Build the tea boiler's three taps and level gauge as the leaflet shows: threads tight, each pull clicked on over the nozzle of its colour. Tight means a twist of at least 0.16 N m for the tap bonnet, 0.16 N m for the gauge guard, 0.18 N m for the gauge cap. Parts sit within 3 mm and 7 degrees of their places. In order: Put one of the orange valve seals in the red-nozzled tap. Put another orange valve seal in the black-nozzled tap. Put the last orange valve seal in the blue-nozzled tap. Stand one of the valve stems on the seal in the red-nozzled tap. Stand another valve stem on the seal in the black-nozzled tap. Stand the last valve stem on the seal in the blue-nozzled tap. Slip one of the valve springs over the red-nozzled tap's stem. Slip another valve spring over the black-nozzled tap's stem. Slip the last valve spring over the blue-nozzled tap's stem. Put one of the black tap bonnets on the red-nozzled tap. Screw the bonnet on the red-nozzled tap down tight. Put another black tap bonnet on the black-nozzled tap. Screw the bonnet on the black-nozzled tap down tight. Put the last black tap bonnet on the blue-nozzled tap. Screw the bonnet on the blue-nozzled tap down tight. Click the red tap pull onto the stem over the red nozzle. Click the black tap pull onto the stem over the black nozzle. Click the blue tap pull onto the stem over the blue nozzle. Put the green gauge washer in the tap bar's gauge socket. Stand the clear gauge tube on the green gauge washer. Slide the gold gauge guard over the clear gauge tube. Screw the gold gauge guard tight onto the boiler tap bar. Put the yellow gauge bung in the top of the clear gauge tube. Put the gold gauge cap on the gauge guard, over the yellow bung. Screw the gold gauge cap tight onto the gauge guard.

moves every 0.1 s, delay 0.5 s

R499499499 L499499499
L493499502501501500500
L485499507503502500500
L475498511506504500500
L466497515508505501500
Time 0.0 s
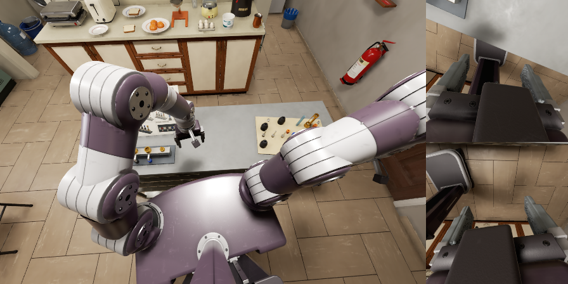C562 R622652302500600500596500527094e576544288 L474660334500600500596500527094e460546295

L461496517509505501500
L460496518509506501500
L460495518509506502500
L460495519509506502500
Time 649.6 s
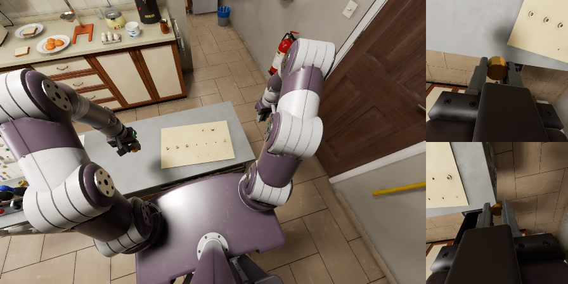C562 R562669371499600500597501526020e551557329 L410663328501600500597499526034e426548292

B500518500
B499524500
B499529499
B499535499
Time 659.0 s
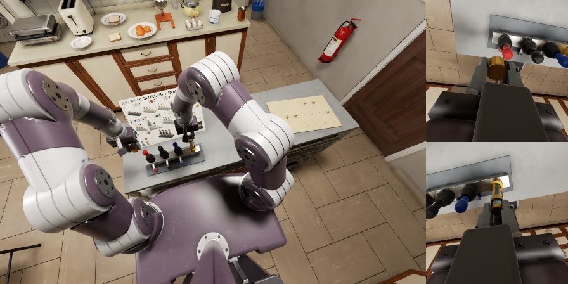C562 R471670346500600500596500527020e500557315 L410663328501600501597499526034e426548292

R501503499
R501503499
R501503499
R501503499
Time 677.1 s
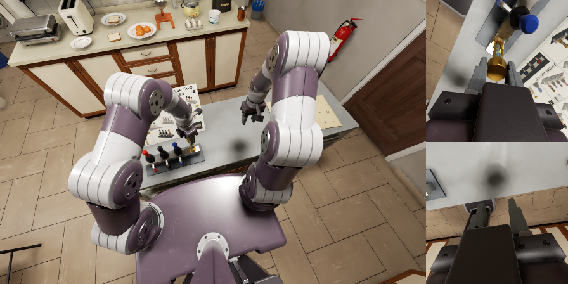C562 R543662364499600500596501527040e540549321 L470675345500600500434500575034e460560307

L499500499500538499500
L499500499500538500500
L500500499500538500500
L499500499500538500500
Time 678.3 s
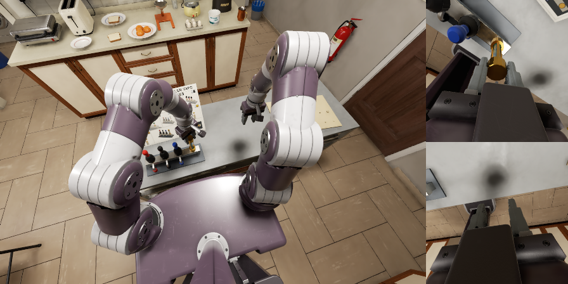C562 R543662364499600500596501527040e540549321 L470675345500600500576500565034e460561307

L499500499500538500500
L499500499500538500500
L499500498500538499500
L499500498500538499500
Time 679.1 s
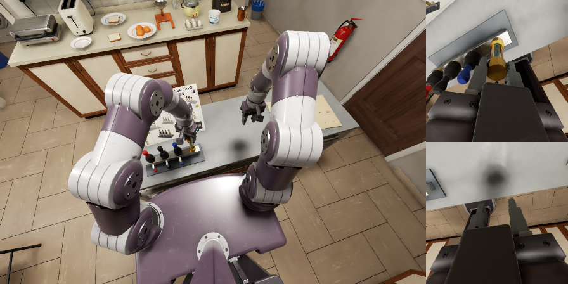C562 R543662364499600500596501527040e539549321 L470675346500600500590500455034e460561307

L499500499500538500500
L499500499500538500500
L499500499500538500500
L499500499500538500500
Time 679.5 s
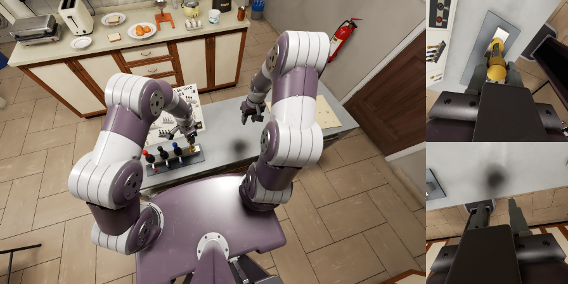C562 R543662364499600500596501527040e539549321 L470675346500600500550500413034e460561307

L499500499500538500500
L499501499500538500500
L499500499500538500500
L499500499500538500500
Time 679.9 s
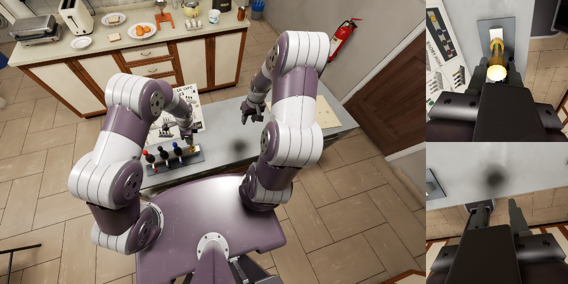C562 R543662364499600500596501527040e539549321 L470675346500600500494500400034e460561307

L499500499500538500500
L499500499500538500500
L499500499500533500500
L499500499500519500500
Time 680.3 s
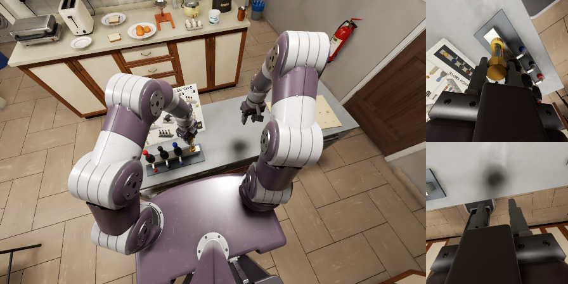C562 R543662364499600500596501527040e540549321 L470675346500600500440500420034e460561307

hold
hold
L499499499500500500514
L499499499500500500510
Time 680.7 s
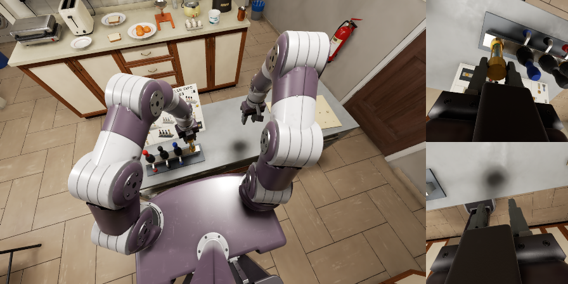C562 R543662364499600500596501527040e540549321 L470675345500600500406500466034e460561307

hold
hold
L500500499500499500500
L500500499500484500500
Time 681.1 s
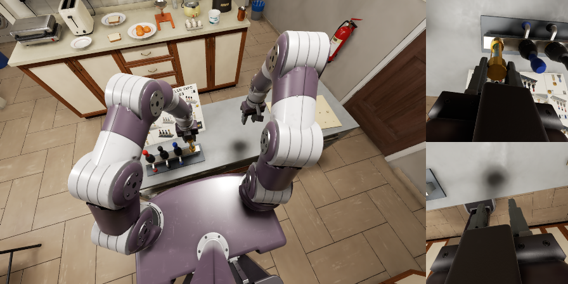C562 R543662364499600500596501527040e539549321 L470675345500600500402500483034e460561307

L499499499500462500500
L499499499500450500500
L499499498500447500500
L499500498500447500500
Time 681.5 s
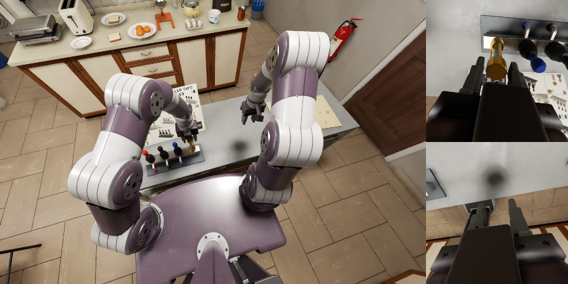C562 R543662364499600500596501527040e540549321 L470675345500600500402500483044e460561307

L499500499500448500500
L500499499500447500500
L500499499500447500500
L499499498500447500500
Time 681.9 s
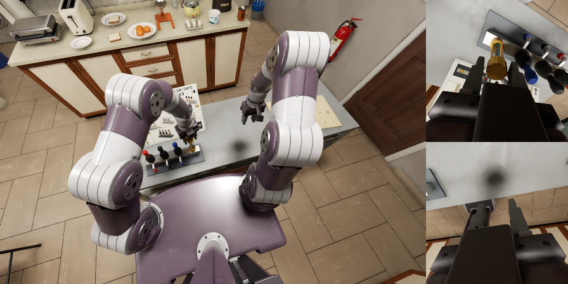C562 R543662364499600500596501527040e540549321 L470676346500600500421500439044e460561307

L499499498500448500500
L499499499500448500500
L500500499500447500500
L500500499500447500500
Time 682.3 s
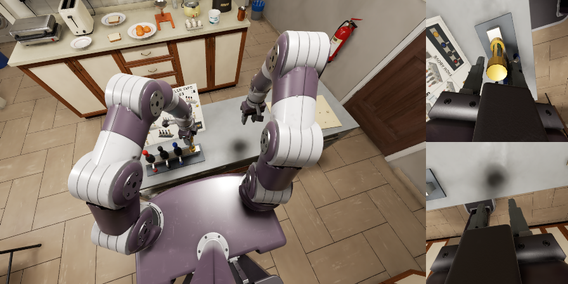C562 R543662364499600500596501527040e540549321 L470676345500600500489500401044e460561307

L499499499500447500500
L499499498500447500500
L499499498500447500500
L500499499500447500500
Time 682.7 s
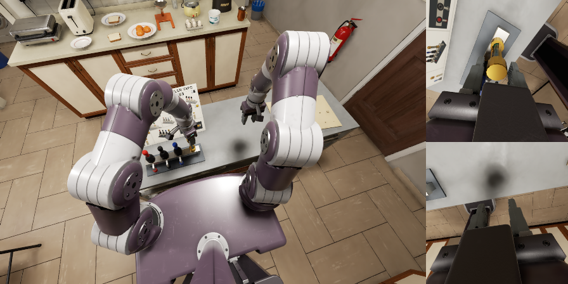C562 R543662364499600500596501527040e540549321 L470676345500600500564500423044e460561307

L500499499500447500500
L499499499500448500500
L499499499500447500500
L499499499500447500500
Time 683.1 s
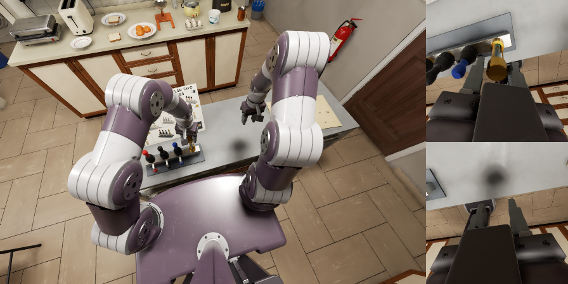C562 R543662364499600500596501527040e540549321 L470676345500600500600500494044e460561307

L500499498500447500500
L500499498501447500500
L499499499501448500500
L499500499500447500500
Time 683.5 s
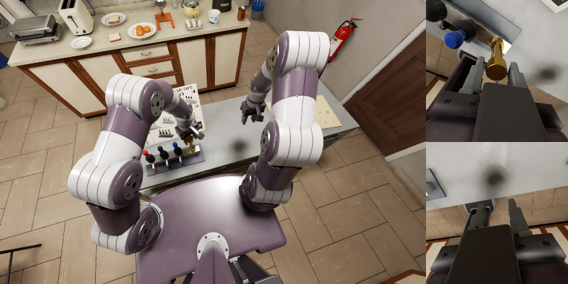C562 R543662364499600500596501527040e540549321 L470676345500600499574501567044e460561307

L499500499500448500500
L500499499500463500500
hold
L499499499500497500500
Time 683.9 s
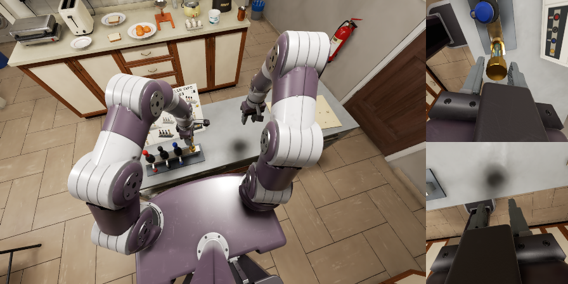C562 R543662364499600500596501527040e540549321 L470675345500600500502500600044e460561307

L499499498500500500496
hold
L499499499501501500496
hold
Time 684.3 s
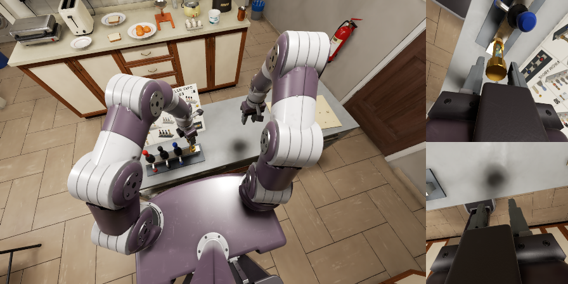C562 R543662364499600500596501527040e540549321 L470676345500600499436501577044e460561307

L500500499500500500496
hold
hold
hold
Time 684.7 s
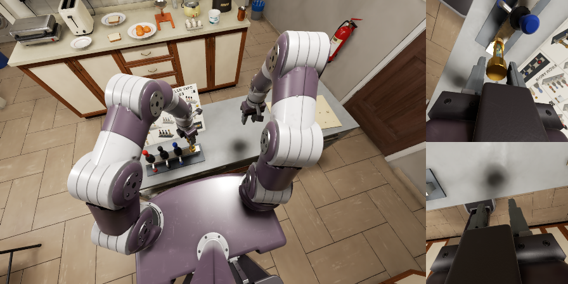C562 R543662364499600500596501527040e540549321 L470676345500600499434501575040e460561307

L499500499500504500496
L499500499500517500500
L500500499500529500500
L500500499500534500500
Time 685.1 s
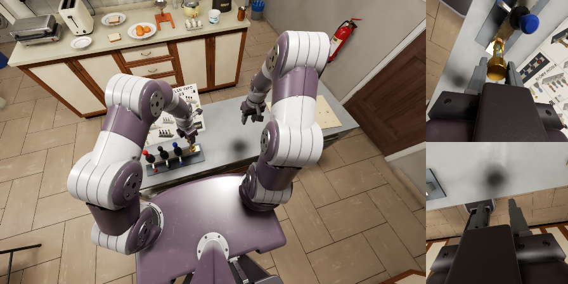C562 R543662364499600500596501527040e540549321 L470676346500600500435500576035e460561307

L500500499500535500500
L500500499500534500500
L500500499500534500500
L500500499500534500500
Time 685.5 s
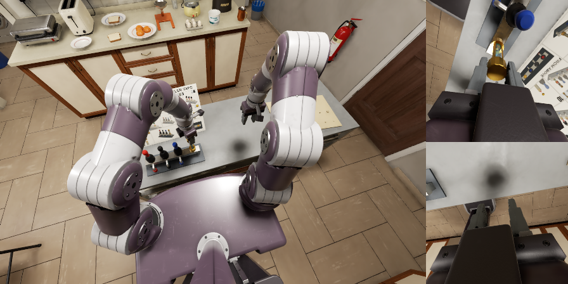C562 R543662364499600500596501527040e539549321 L470676345500600500449500586035e460561307

L500500499500535500500
L500500499500535500500
L500500499500534500500
L500500499500534499500
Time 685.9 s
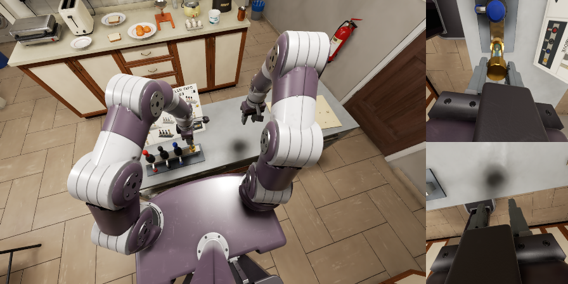C562 R543662364500600500596501527040e540549321 L470676345500600500499500600035e460561307

L500500498500534499500
L500500498500534500500
L499500499500534500500
L499500498500534500500
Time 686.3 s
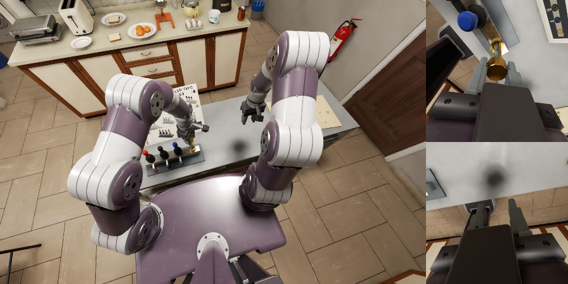C562 R543662364500600500596501527040e540549321 L470676345500600500549500587035e460561307

L499500498500534500500
L499500498500534500500
L499500498500534500500
L499500498500534500500
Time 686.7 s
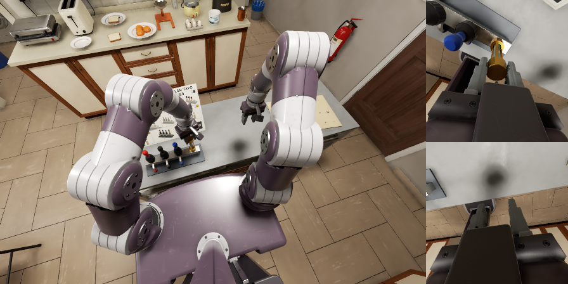C562 R543662364499600500596501527040e540549321 L470676345500600500586500551035e460561306

L499501498500534500500
L499500498500534500500
L499500498500535500500
L499500498500535500500
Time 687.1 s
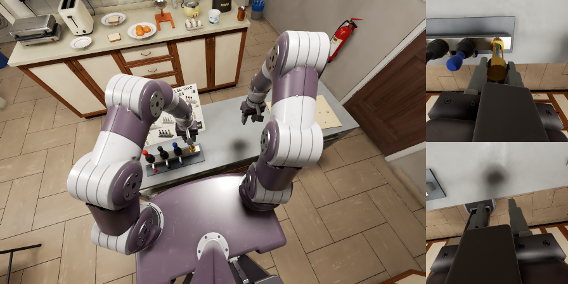C562 R543662364499600500596501527040e540549321 L470676345500600500600500501035e460561306

L499500498500534500500
L499500498500534500500
L499500499500534500500
L499501499500534500500
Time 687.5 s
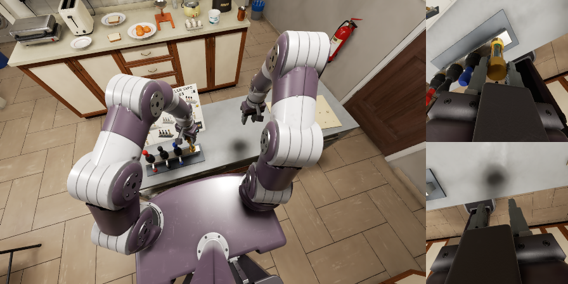C562 R543662364499600500596501527040e539549321 L470676345500600500587500451035e460561307

L499500499500534499500
L499500499500534499500
L499500499500534500500
L499500499500534500500
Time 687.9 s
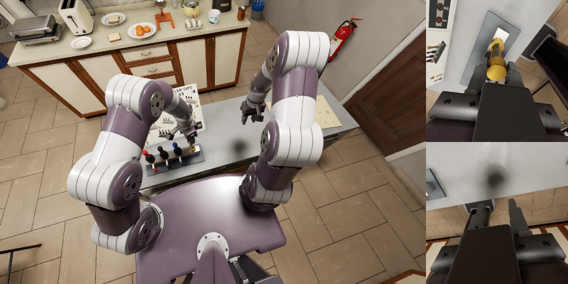C562 R543662364499600500596501527040e539549321 L470676345500600500550500414035e460561306

L499500499500534500500
L499500499500534500500
L499500499500535500500
L499500499500535500500
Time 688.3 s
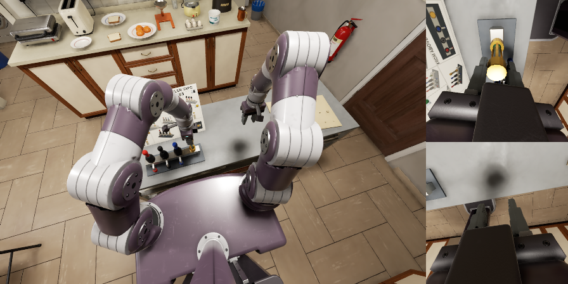C562 R543662364499600500596501527040e539549321 L470676345500600500501500400035e460561307

L499500499500534500500
L499500499500534500500
L499500499500534500500
L499500499500534500500
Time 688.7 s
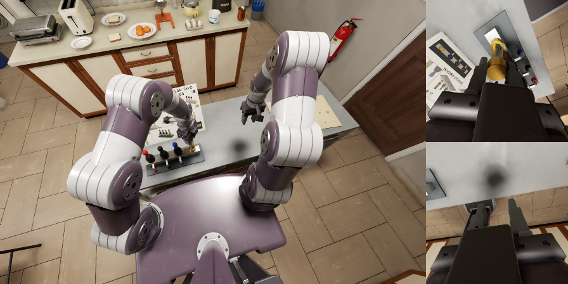C562 R543662364499600500596501527040e539549321 L470676345500600500450500413035e460561307

L499500499500530500500
L499500499500517500500
hold
hold
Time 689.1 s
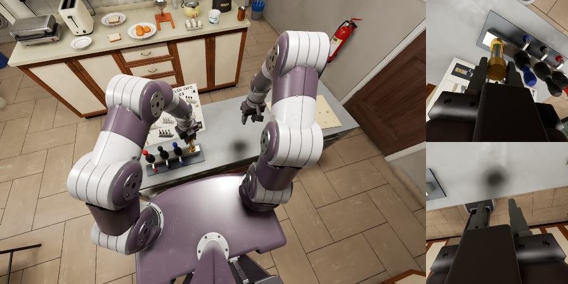C562 R543662364499600500596501527040e540549321 L470676345500600500413500450035e460561307

L499499499500500500514
L499499499500500500508
hold
hold
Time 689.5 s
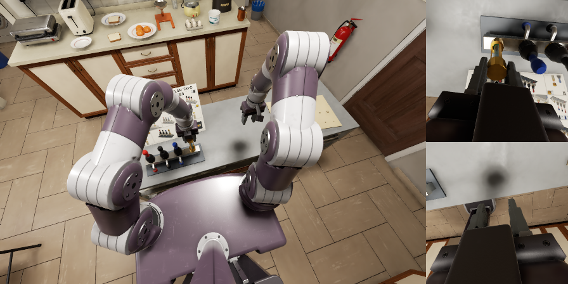C562 R543662364499600500596501527040e540549321 L470676345500600500402500482035e460562307

L500499499501499500500
L499499499501484500500
L499499499500463500500
L499499499500451500500
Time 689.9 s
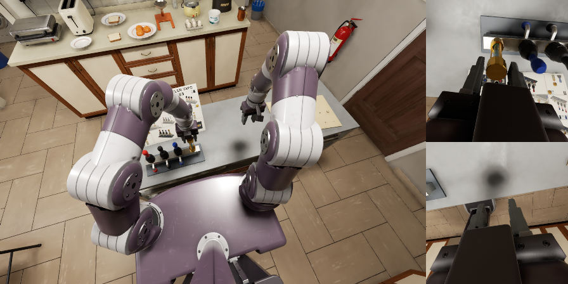C562 R543662364499600500596501527040e540549321 L470676345500600500402500483043e460561307

L500500499500448500500
L500500499500447500500
L499499499500447500500
L499499499500448500500
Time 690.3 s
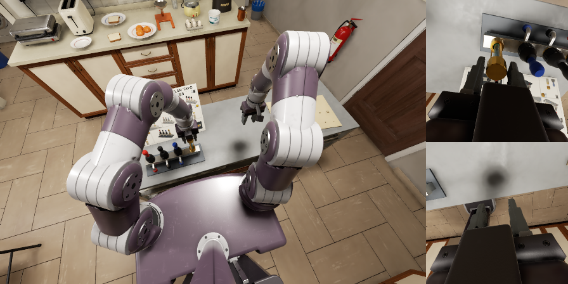C562 R543662364499600500596501527040e540549321 L470676345500600500406500465043e460561307

L499499498500448500500
L499499498500447500500
L499499499500447500500
L500499499500448500500
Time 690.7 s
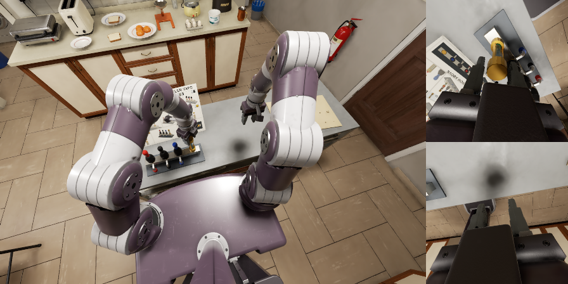C562 R543662364499600500596501527040e540549321 L470676346500600500459500409043e460562307

L500500499500448500500
L499500499500448500500
L499499499500448500500
L499499498500447500500
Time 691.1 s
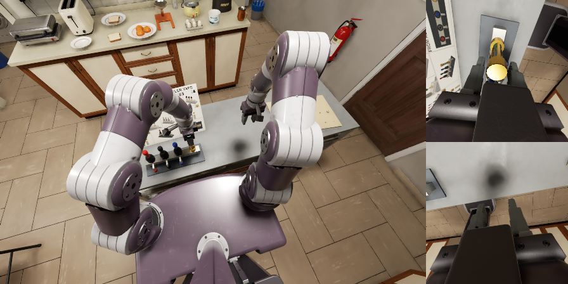C562 R543662364499600500596501527040e540549321 L470676345500600500537500407043e460561307

L500499498500447500500
L500499498501448500500
L499499499501448500500
L499500499500447499500
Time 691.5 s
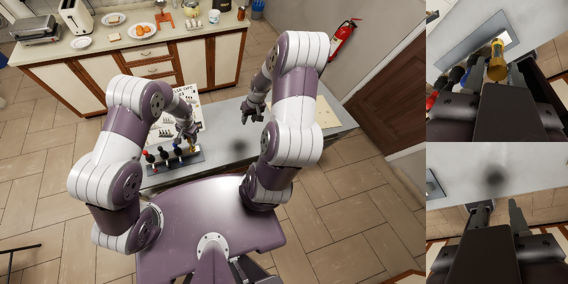C562 R543662364499600500596501527040e540549321 L470676346500600500592500461043e460562307

L499499499500449499500
L499499499500464500500
L500499499500485500500
hold
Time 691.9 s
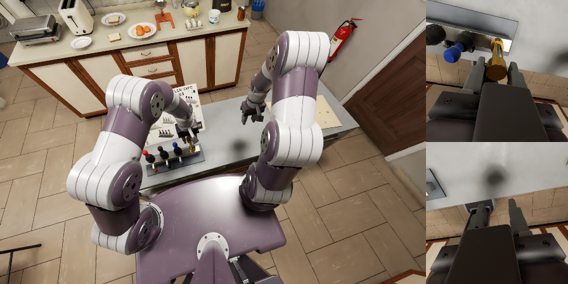C562 R543662364499600500596501527040e540549321 L470676345499600500592500540043e460561306

hold
L499499498500500500496
hold
L499500499500500500496
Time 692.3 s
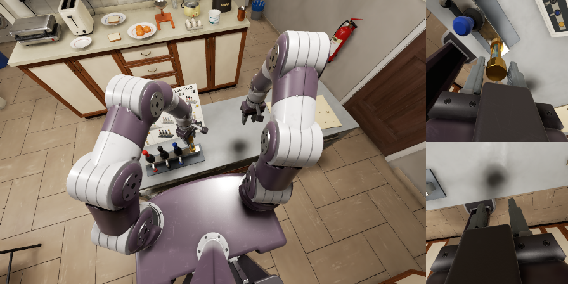C562 R543662364499600500596501527040e540549321 L470676346500600500551500586043e460562307

L499500499501500500496
L499499499501500500496
L500499499500501500496
hold
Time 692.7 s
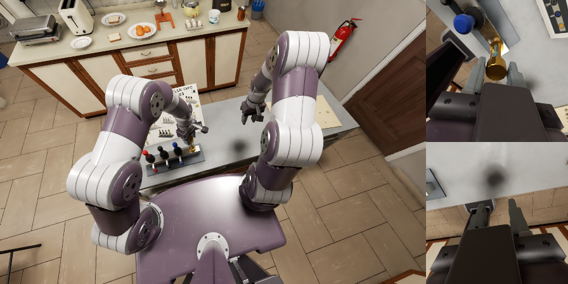C562 R543662364499600500596501527040e540549321 L470676345500600500551500586039e460562307

L500499499500500500496
L500499499500500500505
hold
hold
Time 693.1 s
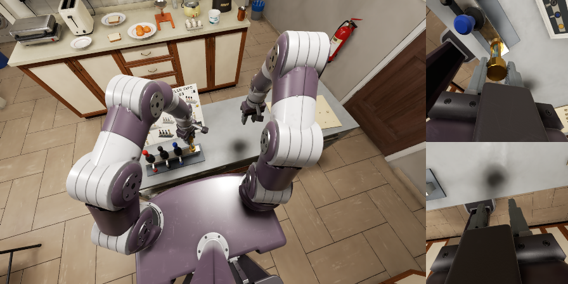C562 R543662364499600500596501527040e540549321 L470676345500600500551500586034e460562307

hold
hold
L499499499
hold
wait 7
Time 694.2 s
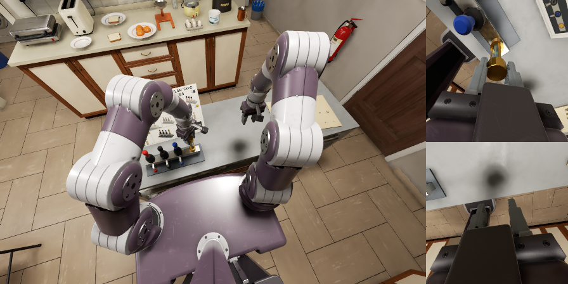C562 R543662364499600500596501527040e540549321 L470676346500600500551500586034e460562307

hold
L499499499500502500500
L499499499500507500500
L500499499500513500500
L500499499500515500500
L499499498500515500500
L499499498500515500500
L499499498500515500500
L499499498500515500500
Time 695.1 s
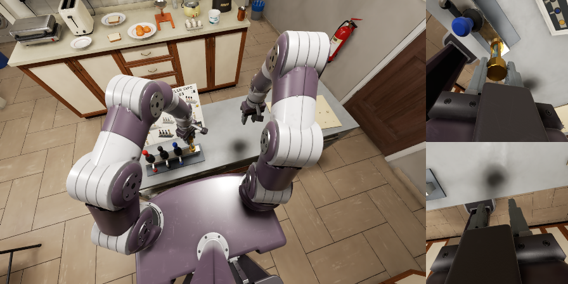C562 R543662364499600500596501527040e540549321 L470676346500600500557500582034e460562307

L499499498500515500500
L499499498500515500500
L500499499500515500500
L500499499500515500500
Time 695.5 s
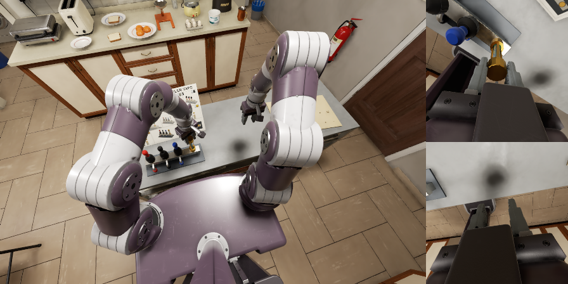C562 R543662364499600500596501527040e539549321 L470676345500600500575500566034e460562306

L499499498500515500500
L499499498500515500500
L499499498500515500500
L499499499500515500500
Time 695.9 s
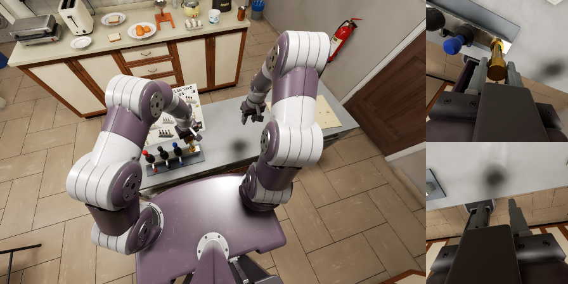C562 R543662364499600500596501527040e539549321 L470676345500600500588500547034e460562306

L500499499500515500500
L500499499500515500500
L499499499500514500500
hold
